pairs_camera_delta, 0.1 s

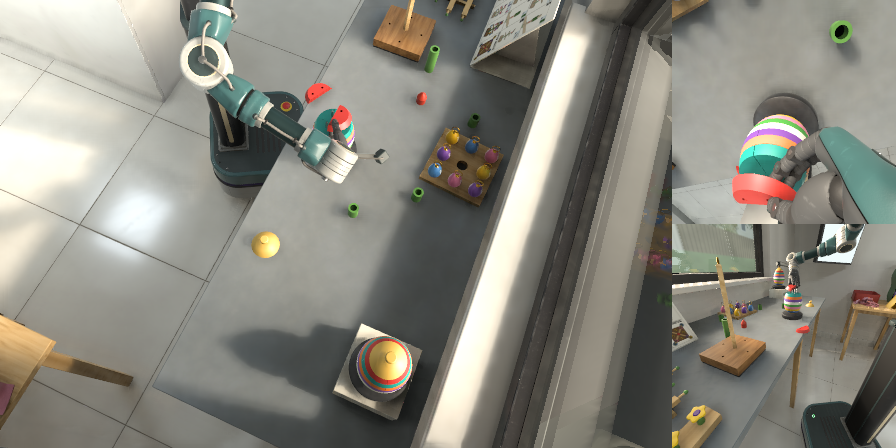R -3 -235 1261, -7 -83 55, -4 55 83, 8, tips 15 34 125, 25 56 125, 7 58 125, -10 43 56, -22 42 51. Base. Camera 2061, 4 -38 -93

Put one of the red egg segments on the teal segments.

position x=+0 y=+0 z=+2 grip=-8 thumb thumb_x=+3 thumb_y=+22 thumb_z=-8 index index_x=-4 index_y=-13 index_z=-6 middle middle_x=-2 middle_y=-9 middle_z=-4 ring ring_x=+0 ring_y=+0 ring_z=+0 little little_x=+0 little_y=+0 little_z=+0
